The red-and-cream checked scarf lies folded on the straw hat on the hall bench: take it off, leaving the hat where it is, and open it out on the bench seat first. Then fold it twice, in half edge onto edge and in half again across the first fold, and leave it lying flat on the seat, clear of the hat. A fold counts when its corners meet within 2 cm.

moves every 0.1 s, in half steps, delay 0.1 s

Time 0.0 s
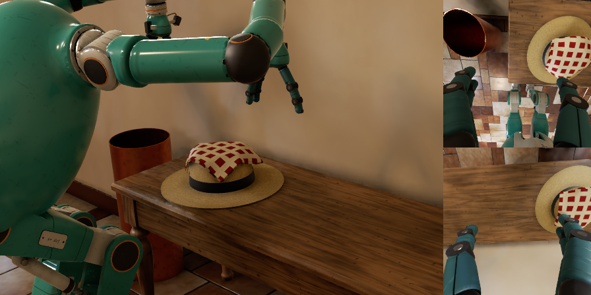C520 R524625668499600500432500573126t500425646i512574647m488574647e508581596 L451620766500600500568500427126t500575645i512426647m488426647e386571801

hold
R500504500 L500504500
R500512500e499498498 L500512500e503526503
R500524500e499500498 L500524500e507548506
R501536502e499508498 L500536500e510560507
R501544502e499512498 L503544501498500501500e510562507
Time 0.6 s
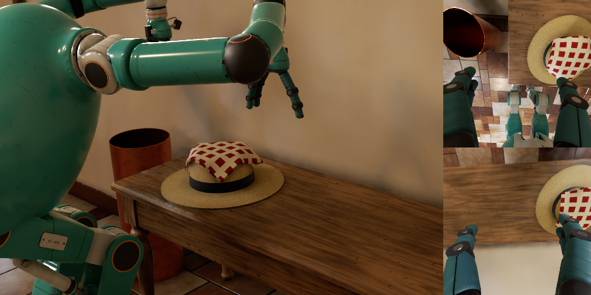C520 R524629668499600499432500573126t500425646i512574647m488574647e508581596 L451624766500600500568500427126t500575645i512426647m488426647e387576801

R500546500500500500500e497510499 L501548502e508560508
R500546500e500520500 L500546500e509558509
R501546502e503540503 L500546500e510562509
R501540502e506554504 L500540500e510556509
R500542500e508566503 L500544500e510558509
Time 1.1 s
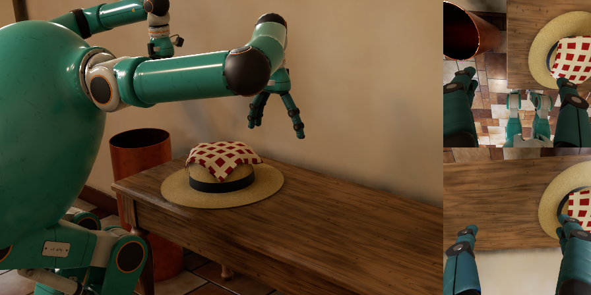C520 R524642668499600499432500573126t500425646i512574647m488574647e508587596 L451637766500600499568499427126t500575645i512426647m488426647e389593804

R500540500e508568503 L500540500e512556508
R500542500499500503500e508566503 L500540500e512556508
R500540500e509564505 L500538500e512554508
R500536500500500500500e508564503 L500538500e512552508
R500538500e508562503 L502538499e512552508
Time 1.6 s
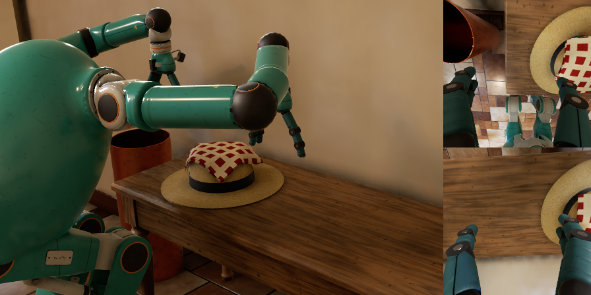C520 R524653668498600499432499573126t500425646i512574647m488574647e510605596 L451648766500600499568500427126t500575645i512426647m488426647e392608806

R500538500e506558504 L502536499e512550508
R500538500e506556504 L500536500e512550508
R500538500e506558504 L498538501e512552508
R500540500e506560504 L500540500e512554508
R500536500e506554504 L500536500e512548508
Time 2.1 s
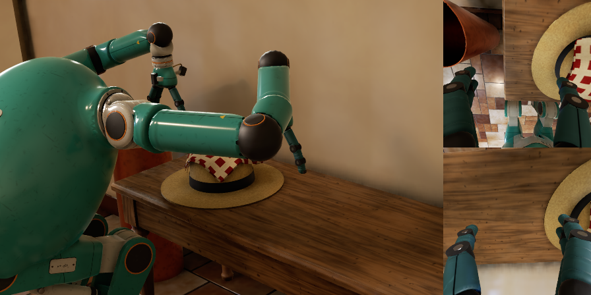C520 R524663668499600499432500573126t500425646i512574647m488574647e512621597 L451658766500600499568500427126t500575645i512426647m488426647e395622808

R499538498e505554502 L499538498e512552508
R499540498e504554500 L500540500e511554506
R500538500e503548501 L500538500502500499500e511550504
R498528501501500497500e503538501 L497528499e508542503
R498518501e502526499 L499520498e507532501
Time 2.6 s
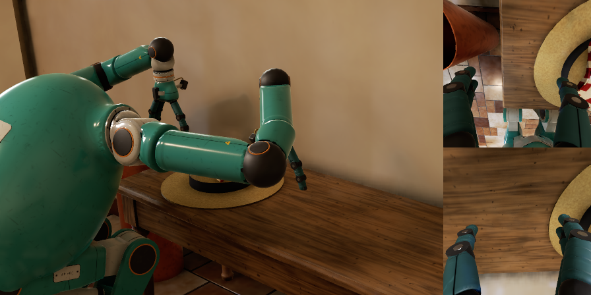C520 R524673668499600499432500573126t500425646i512574647m488574647e513636598 L451669766500600500568500427126t500575645i512426647m488426647e398636810

R499510498500500500500 L500510500e506520499
hold
R500502500
hold
hold
R492492512t500503500i500497500m500497500e502468504 Le500498500
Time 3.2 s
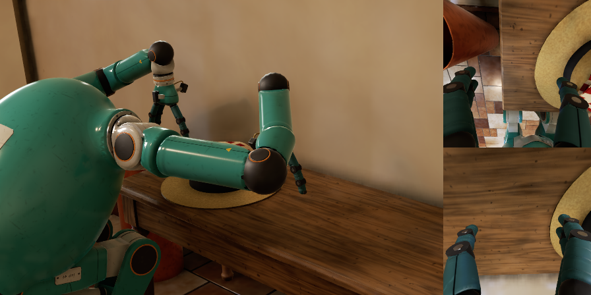C520 R524675668499600500432500573126t500425646i512574647m488574647e513640598 L451670766500600500568500427126t500575645i512426647m488426647e399641810

R485484526t500512500i500489500m500489500e504442509
R483480531i500488500m500488500e507438516
R483480530t500510499i500489499m500489499
R483480530t500507499i500490499m500490499
R483480531t500506500i500489500m500489500
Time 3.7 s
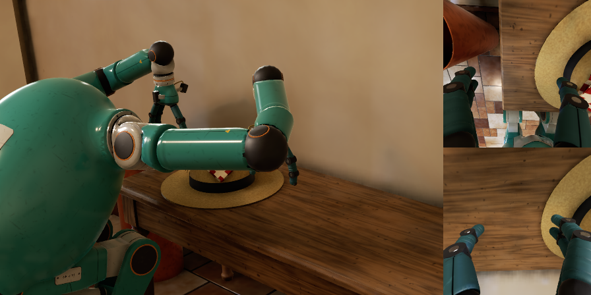C520 R520671674500600499432500573107t500437646i512561647m488561647e515627601 L451670766500600500568500427126t500575645i512426647m488426647e399641810

R483480531t500506500i500488500m500488500
R481480530t500506500i500487500m500487500
R481480530t500507500i500488500m500488500
R481480532t500508500i500488500m500488500
R483482531t500509500i500488500m500488500
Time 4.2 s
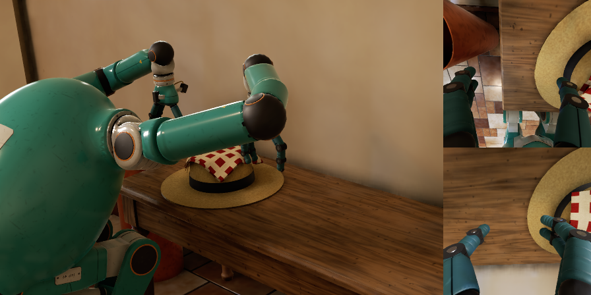C520 R516666682500600499432500574080t500447645i512544646m488544646e515612608 L451670766500600500568500427126t500575645i512426647m488426647e399641810

R483484530t500509500i500488500m500488500
R483488530504500505500t500509500i500494500m500494500
R483492531508500508500t500509500i500495500m500495500
R483496531510498509500t500512500i500496500m500496500
R483496530510498509500t500512500
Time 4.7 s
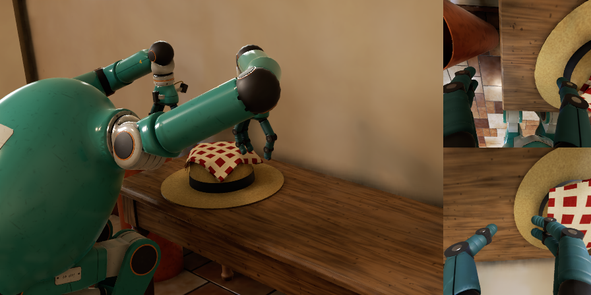C520 R510662691496600503432495574052t500461646i512530647m488530647e513601615 L451670766500600500568500427126t500575645i512426647m488426647e399641810

R483496530510500509500t500503499i500496499m500496499
R483498531510500507500t500509498i500491498m500491498
R483498531510500507500t500503500i500499500m500499500
R481498530510500509500t500510498i500495499m500495499
R483498530509500509500t500499501i500504501m500504501
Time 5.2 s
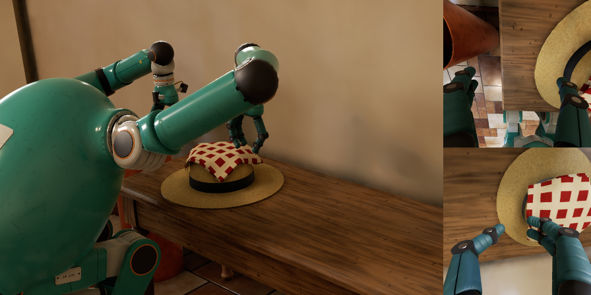C520 R506661699490599510433485572033t500473644i512523645m488523645e513598618 L451670766500600500568500427126t500575645i512426647m488426647e399641810

R483496531509500509500t500498501
R481496532510500507500
R483498530510500507500
R483498530510500509500
R484498529510500509500
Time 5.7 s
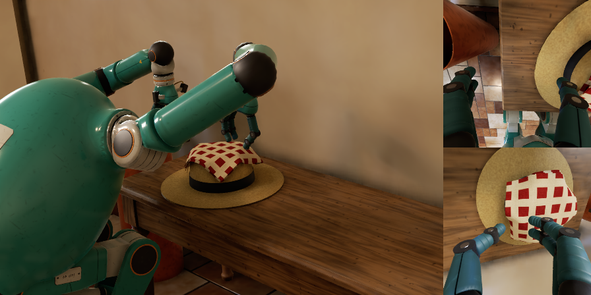C520 R501660707483597518434475571037t500472646i512526646m488526646e512595623 L451670766500600500568500427126t500575645i512426647m488426647e399641810

R490498517
hold
hold
R500500500
R498504501
R492526508
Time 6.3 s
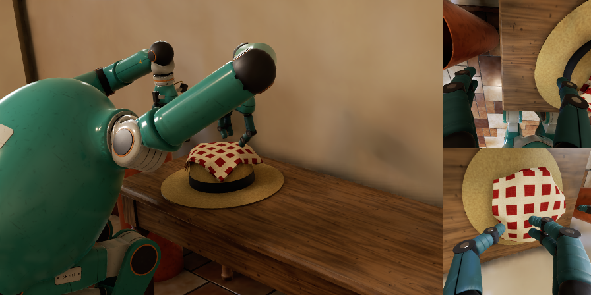C520 R499660712479595523435469570038t500472646i512526646m488526646e512594624 L451670766500600500568500427126t500575645i512426647m488426647e399641810

R490546511
R491536509
R496512502501498502500
hold
R502500499500500500500
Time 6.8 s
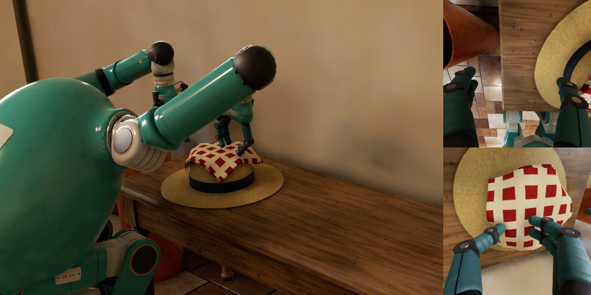C520 R497667713478595523435469569038t500472646i512526646m488526646e513594627 L451670766500600500568500427126t500575645i512426647m488426647e399641810

R500500500
R498502501
R499506503
R499508503
R498508501
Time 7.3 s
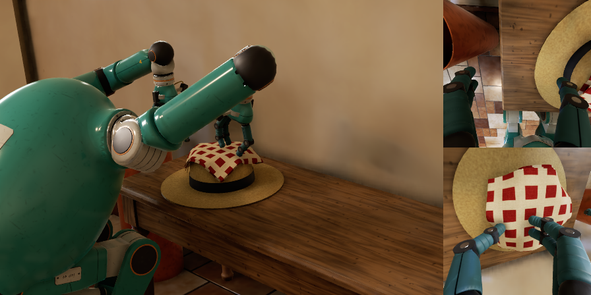C520 R497667713479595523435469569038t500472646i512526646m488526646e513593628 L451670766500600500568500427126t500575645i512426647m488426647e399641810

R498508501
R499506503
R499506503
R498508501
R500500500
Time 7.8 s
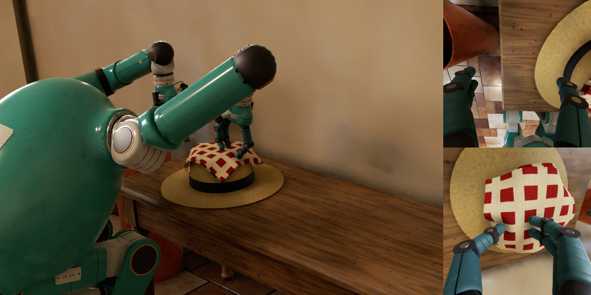C520 R496669714479595522435469569038t500472645i512526646m488526646e513593629 L451670766500600500568500427126t500575645i512426647m488426647e399641810

hold
hold
hold
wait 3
R498502501497500497500
R498504501495500493500
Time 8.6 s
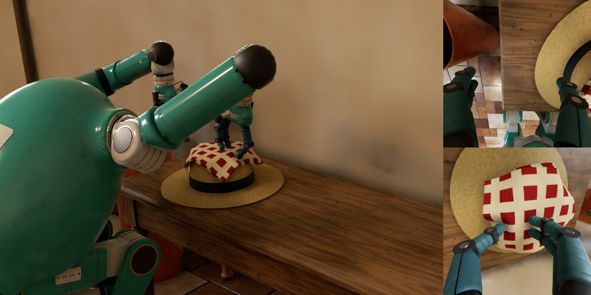C520 R497669714479595522435469569038t500472645i512526646m488526646e513593629 L451670766500600500568500427126t500575645i512426647m488426647e399641810

R498502501496500495500t500501500
hold
hold
R498504501497500497500
R497504503494500496500
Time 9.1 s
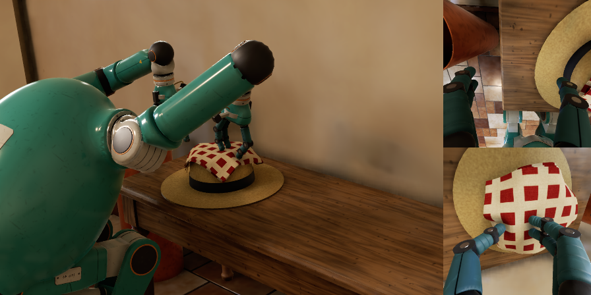C520 R496669714481596520434473570038t500472645i512526646m488526646e512591631 L451670766500600500568500427126t500575645i512426647m488426647e399641810

R497504503
R498504501499500498500
hold
Ri500501500m500501500
Rt500504500i500497500m500497500
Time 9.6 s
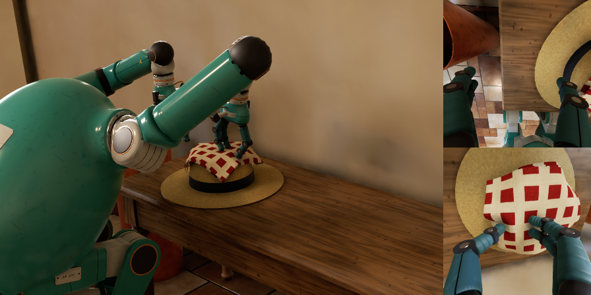C520 R496669714484597517433477571038t500472645i512527646m488526646e511589633 L451670766500600500568500427126t500575645i512426647m488426647e399641810

Rt500505500i500496500m500496500
hold
Rt500500499i500496500m500496500
Ri500496500m500495500
Ri500496500
Ri500496500m500495500
Rt500499500i500496500m500495500
Ri500496500m500495500
Ri500496501m500495500
Ri500496501m500495500
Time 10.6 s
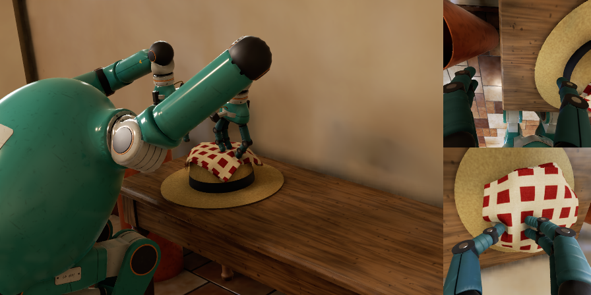C520 R496669714484597518433476571031t500471645i512519646m488519647e511589633 L451670766500600500568500427126t500575645i512426647m488426647e399641810

Rt500499500i500495500m500495500
Ri500494500m500494500
Ri500494500m500494500
Ri500495500m500494500
Ri500494500m500494500
Ri500494500m500493500
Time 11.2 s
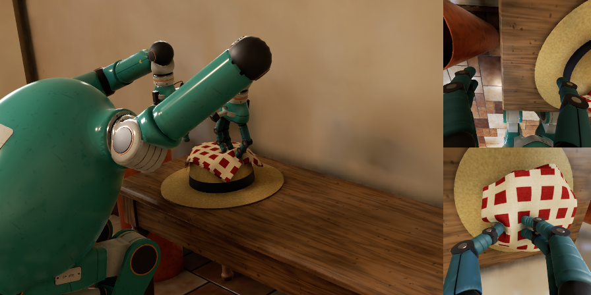C520 R496669714484597518433476571026t500470645i512514647m488512647e511590633 L451670766500600500568500427126t500575645i512426647m488426647e399641810

Ri500494500
Rt500499500i500494499m500493499
Ri500494499m500499499
Ri500495500
Ri500495500
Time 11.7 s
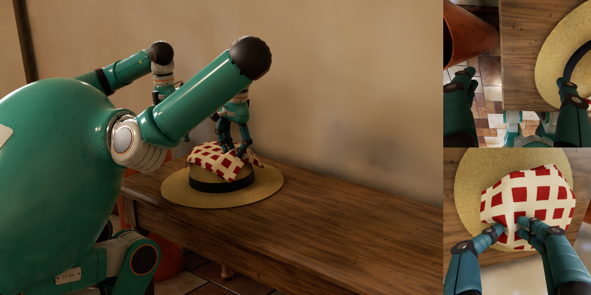C520 R496669714484597518433476571021t500469645i512507646m488507647e511589633 L451670766500600500568500427126t500575645i512426647m488426647e399641810

Rt500502500i500499500m500497500
Rt500507499i500496498m500494498
Rt500511498i500494497m500491497
Rt500510498i500493497m500492497
Rt500508498i500494498m500494498
Rm500495499
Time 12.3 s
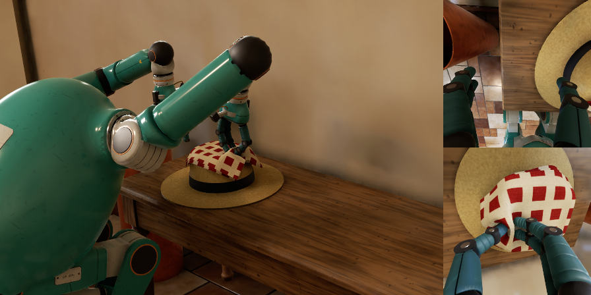C520 R496669714484597517433476571008t500476644i512502644m488501644e511589633 L451670766500600500568500427126t500575645i512426647m488426647e399641810

Rt500506499
Ri500496500m500496499
Rt500506499m500496499
R501506497i500496499m500495498 L500496500t500496500i500504500m500504500
R503496492t500507499i500496499 L501474497t500488500i500512500m500512500e501466502
R504486485t500507498m500495498 L502452495500498500500t500488500i500512500m500512500e501436502
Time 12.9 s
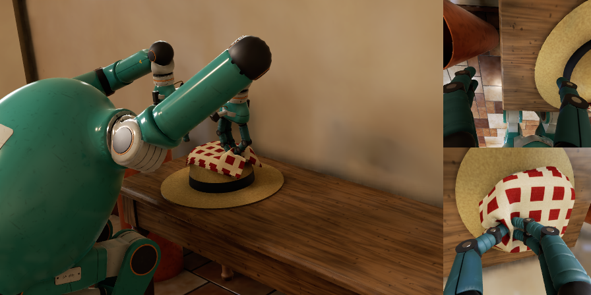C520 R496669714484597517433477571003t500479644i512499644m488498644e511590632 L451669766500600500568500427126t500573646i512429647m488429647e399638810

R503484472497500499500i500495498 L503448488500490500500t500490500i500511500m500511500e504430498
R505492463497502497500t500507498m500494498 L506458480500482500500t500493500i500511500m500511500e510438493
R506502454497502497500 L508464474500478500500t500494500i500511500m500511500e515444489
R504508450495500498500i500495498m500494498 L509468470500478500500t500495500i500511500m500511500e518446486
R504510450494500496500 L508470468500476500500t500494500i500511500m500511500e516446486
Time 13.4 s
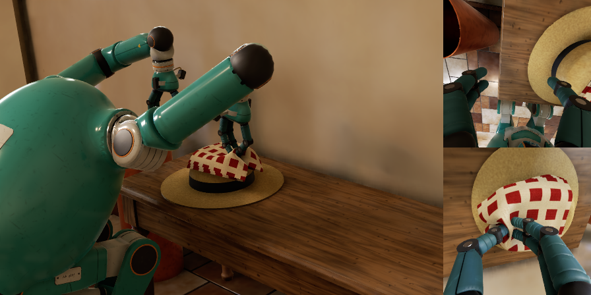C520 R497667704486598515434479572002t500479644i512498645m488498645e512595622 L452657761500600500577500437093t500558646i512447647m488447647e402621808

R507512451496500495500 L510472467500476500500t500493500i500511500m500511500
R508514453495500493500i500494498 L511474465499478498500t500492500i500511500m500511500e513454481
R509520457490500493500 L510480463499478498500t500491500i500512500m500512500e512456484
R511524460490500493500t500508498 L510482463498476496500t500491500i500512500m500512500
R513526461490500493500 L513486459498476496500t500491500i500512500m500512500
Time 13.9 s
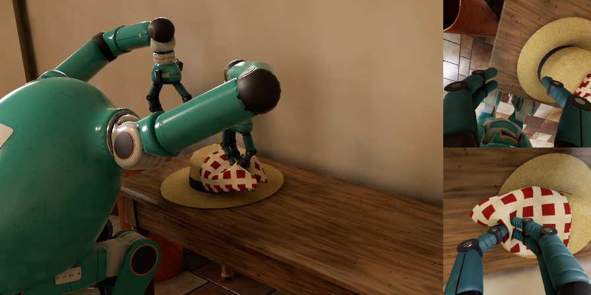C520 R499670693490599510433486572002t500479645i512497645m488497645e514603613 L455651752501600500588499453069t500548646i512462647m488462647e406611805

R516524462492500492500t500509497 L513486459498478496500t500491500i500513500m500513500
R517524464492502492500 L512488458499478498500t500489500i500513500m500513500
R523522468493502494500 L512490458497476497500t500488500i500506500m500506500
R528520470494500496500 L511492460497476497500t500487499i500505499m500505499
R534518472496500495500 L511494460498478495500t500487499
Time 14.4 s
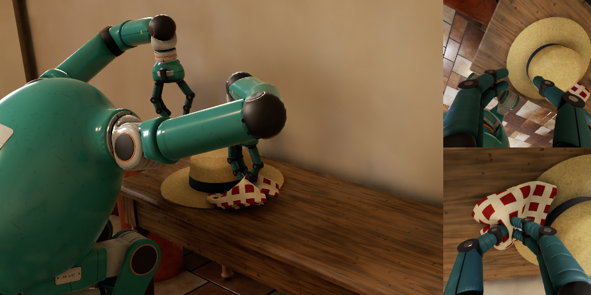C520 R504677683496600503433495574002t500479645i512497645m488498645e515615607 L458648741504600499596496474037t500533646i512479647m488479647e413607799

R534518474496500495500 L512496458498478495500t500497499i500504499m500504499e526496480
R537516475 L512498458496476495500t500492497i500509498m500509498
R540516476497500497500 L514498457497476497500t500498500i500499500m500499500
R542512477497500497500 L514498452496472495500t500491498i500504499m500504499
R544512476 L517500449496468495500t500501501i500497501m500497501
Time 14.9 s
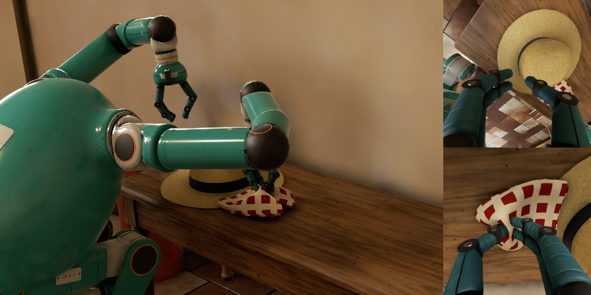C520 R513682676499600501432499573002t500479645i512497645m488498645e515629601 L461647730508600498600492495018t500521644i512485645m488485645e420604793

R547510477e491530480 L519500448493466494500t500499500i500501500m500501500
R549510476 L520500445493466494500t500493498i500506498m500506498
R545510478 L518500446493464494500t500500501i500498501m500498501e532498464
R538514483 L519500448494464496500e538510461
R525518491 L520502452494466496500e532506464
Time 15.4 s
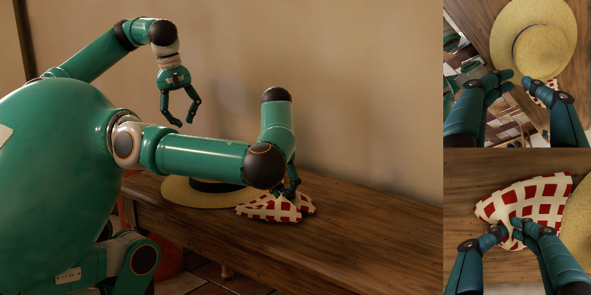C520 R526685670499600500432499573002t500479645i512497645m488498645e513638597 L466646716513599496595488527011t500515643i512487645m488487645e427601783

R510524498 L520500456494468496500e524496465
R501524502 L515500465494468496500e521504473
R496522506 L509500472492470497500e521518482
R495512504 L504500485495482498500
hold
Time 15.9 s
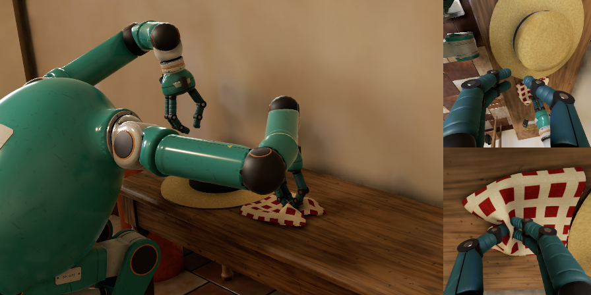C520 R529690669499600499432500573002t500479645i512497645m488498645e513639597 L471646705517598495582488556019t500519645i512483647m488483647e435603775

R500502500
hold
hold
R491464504
R479430507
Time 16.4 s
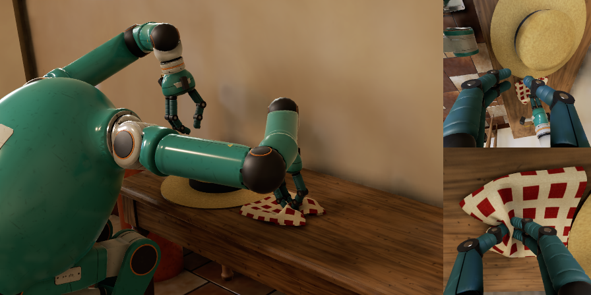C520 R528690669499600499432500573002t500479645i512497645m488498645e513638597 L471646704518598494581488558019t500519645i512483647m488483647e435603775

R466420506500500504500 L500500500
R457426502497500508500
R452430500496500511500
R451436498494500511500
R453444497494500511500
